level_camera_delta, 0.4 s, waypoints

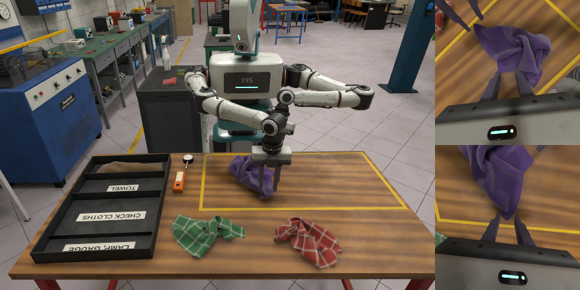R 168 654 744, 0 100 0, 100 0 -6, 40. L 205 653 929, -22 93 -31, -80 1 60, 40. Base. Camera 1535, -1 53 85, 100 2 0

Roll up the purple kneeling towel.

R500534499499500500500 L492533486501500500500 B500500500
